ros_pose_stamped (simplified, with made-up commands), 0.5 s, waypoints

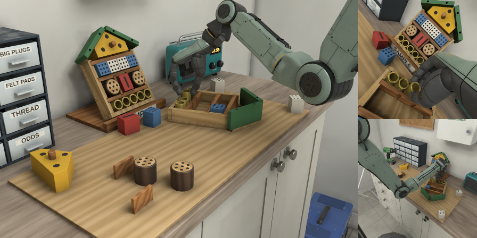R 648 -49 85, -1 2 -100, 92 40 0, 21, tips 19 35 148, 31 76 150, 8 75 149, -13 52 68. Base. Camera -59 805 469, 60 -69 -40, -76 -65 0
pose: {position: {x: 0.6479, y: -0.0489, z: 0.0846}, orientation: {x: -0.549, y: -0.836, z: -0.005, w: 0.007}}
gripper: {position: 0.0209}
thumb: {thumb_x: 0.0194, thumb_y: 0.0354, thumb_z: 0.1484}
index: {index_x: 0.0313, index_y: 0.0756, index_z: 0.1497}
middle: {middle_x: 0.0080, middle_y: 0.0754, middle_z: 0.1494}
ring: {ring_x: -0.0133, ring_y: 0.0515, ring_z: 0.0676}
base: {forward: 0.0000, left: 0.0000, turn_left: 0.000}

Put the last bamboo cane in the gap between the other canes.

pose: {position: {x: 0.6479, y: -0.0489, z: 0.0726}, orientation: {x: -0.549, y: -0.836, z: -0.005, w: 0.006}}
gripper: {position: 0.0060}
thumb: {thumb_x: 0.0216, thumb_y: 0.0560, thumb_z: 0.1423}
index: {index_x: 0.0293, index_y: 0.0643, index_z: 0.1460}
middle: {middle_x: 0.0073, middle_y: 0.0661, middle_z: 0.1459}
ring: {ring_x: -0.0133, ring_y: 0.0516, ring_z: 0.0677}
base: {forward: 0.0002, left: 0.0000, turn_left: 0.000}
